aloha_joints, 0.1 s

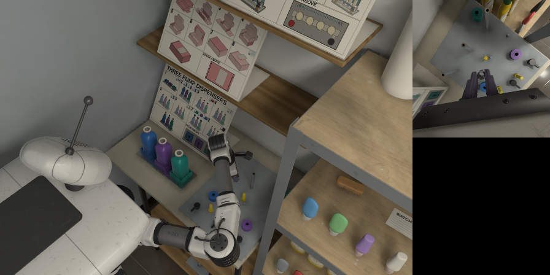R joints 75 101 -81 122 -94 91 -93, 685 -130 176, 24 -20 -95, -64 -77 0, 17. Torso joints 591. Base. Camera 5 -603 1423, 46 43 -78, 67 -74 -1
[1.308, 1.768, -1.406, 2.127, -1.634, 1.587, -1.618, 0.15, 0.591, 0.000, 0.000, 0.000]

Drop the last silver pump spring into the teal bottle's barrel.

[1.232, 1.802, -1.344, 2.176, -1.562, 1.637, -1.498, 0.00, 0.592, 0.000, 0.000, 0.000]
